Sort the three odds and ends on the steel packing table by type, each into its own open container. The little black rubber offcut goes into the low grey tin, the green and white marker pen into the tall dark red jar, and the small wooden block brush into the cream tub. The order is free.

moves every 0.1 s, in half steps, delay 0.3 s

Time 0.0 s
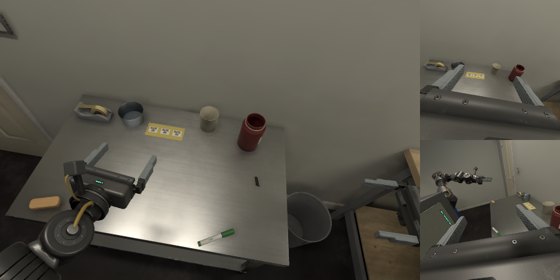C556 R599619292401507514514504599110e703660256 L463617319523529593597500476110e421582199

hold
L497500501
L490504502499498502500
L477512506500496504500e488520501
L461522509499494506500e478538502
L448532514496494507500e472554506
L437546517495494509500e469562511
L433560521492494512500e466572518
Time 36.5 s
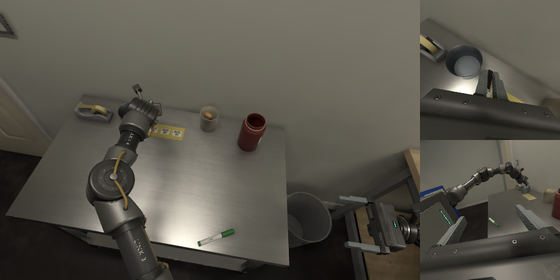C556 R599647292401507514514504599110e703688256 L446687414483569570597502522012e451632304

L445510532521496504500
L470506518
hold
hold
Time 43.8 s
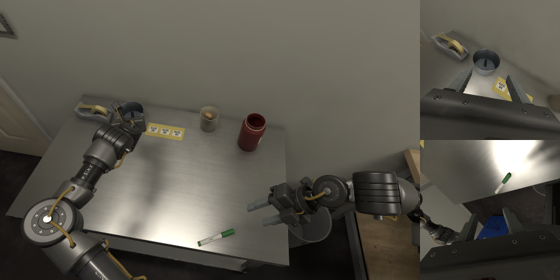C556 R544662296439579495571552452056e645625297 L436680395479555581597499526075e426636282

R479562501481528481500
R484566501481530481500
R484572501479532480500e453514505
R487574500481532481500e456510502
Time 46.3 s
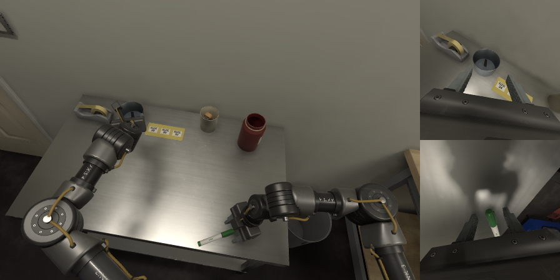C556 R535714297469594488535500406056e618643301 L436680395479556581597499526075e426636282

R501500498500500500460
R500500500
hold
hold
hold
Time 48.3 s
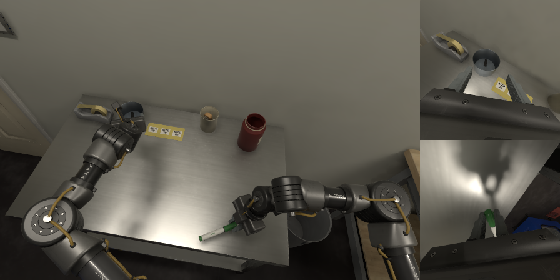C556 R536699300468594489537501407019e619631299 L436680395479556580597499526075e426636282

R513420566532474503500
R513424570532474503500
R514430573533476501500
R515434575533476501500
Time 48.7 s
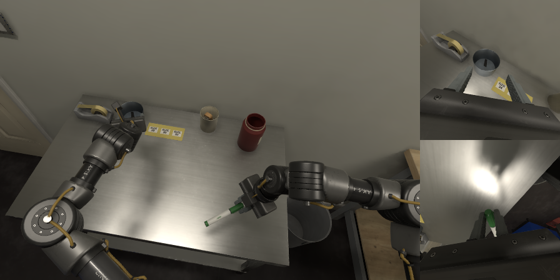C556 R538679311467594500548517414019e621614293 L436680395479556581597499526075e426636282

R516440578534476500500
R516442583535476498500
R517448583534476495500
R517450583534476495500
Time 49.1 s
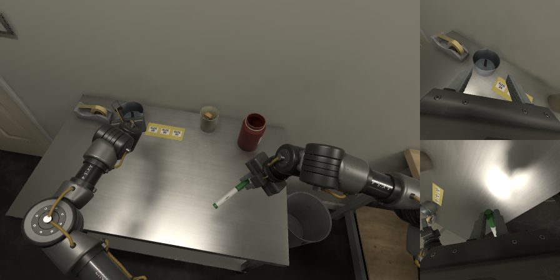C556 R541664325464592515562535430019e622604288 L436680395479555581597499526075e426636282

R517456583532478494500
R517458585533478492500
R517462585534478491500
R517466585534478491500
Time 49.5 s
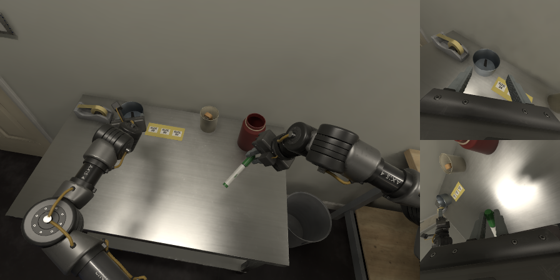C556 R545653342463588529574547452019e621599284 L436680395479555581597499526075e426636282

R517470583535480489500
R518474582535480489500
R518476579536480487500
R515480575534482486500
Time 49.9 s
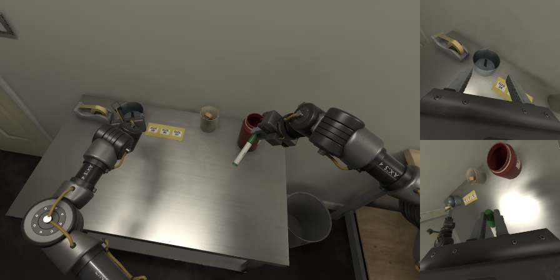C556 R549645360463582543583550476019e617598283 L436680395479556581597499526075e426636282

R513484570533482484500
R512486567533484484500
R512488563534484482500
R513490558534484482500
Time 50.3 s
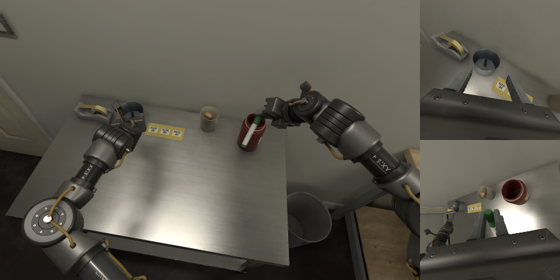C556 R552640376463574556589545500019e614601284 L436680395479556580597499526075e426636282

R512494551534486482500
R510498546533486481500
R509498539533488479500
R508498531532488478500
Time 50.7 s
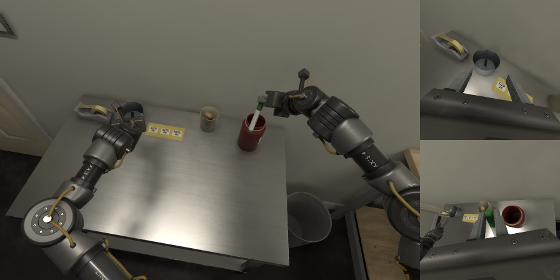C556 R555637389465564568593530520019e611604286 L436680395479556580597499526075e426636282

R506500519527492483500
R503502511521494486500
R502500505511496492500
hold
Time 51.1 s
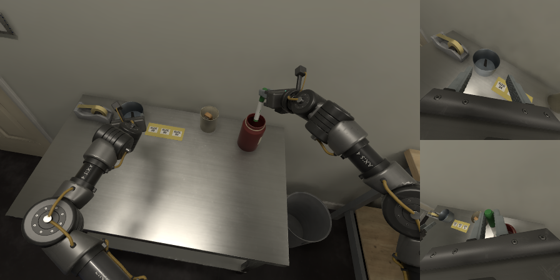C556 R557637397467553578594510533019e612606288 L436680395479556580597499526075e426636282

R500500500500500500500
hold
hold
R499514497502500501500
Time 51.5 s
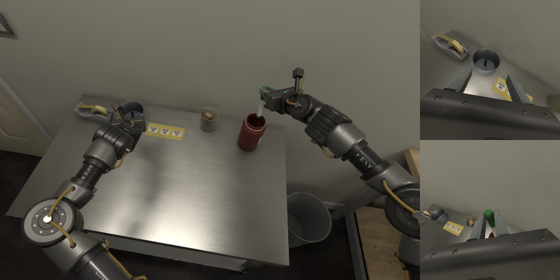C556 R558637399468547582593500536019e614606288 L436680395479556581597499526075e426636282

R499532497503500499500
R501556498
R502572501e522532523
R500582500e526544527
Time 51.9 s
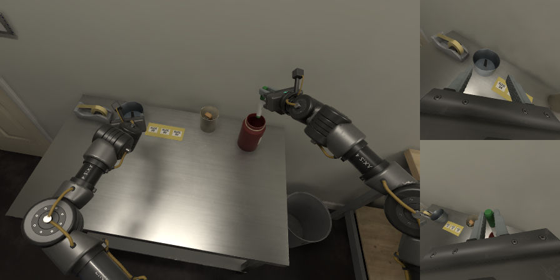C556 R557638399468547582593500536019e614606288 L436680395479556581597499526075e426636282

R500582500
R503582499
R500576500
R499570497
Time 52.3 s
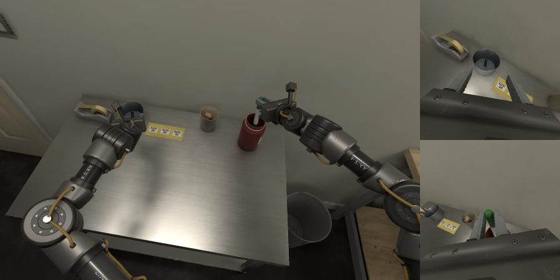C556 R557651398468547583593500536019e618612292 L436680395479556581597499526075e426636282

R500556500e511540517
R503540499e513532514
R502524501
R500510500
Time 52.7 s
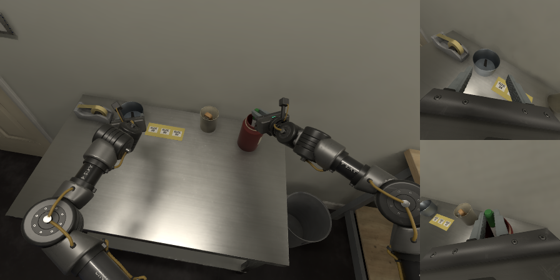C556 R557667398468547583593500536019e620620296 L436680395479556581597499526075e426636282

hold
hold
R501498498
hold
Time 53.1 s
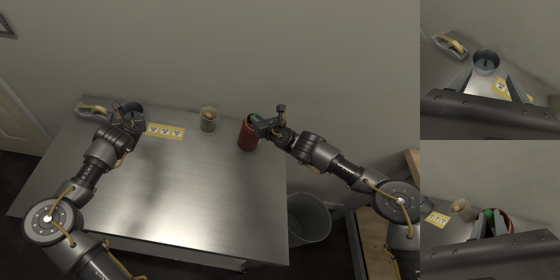C556 R557673399468547583593500536019e622625298 L436680395479556581597499526075e426636282

hold
R500498500500502500514
R500500500500502500509
R500500500
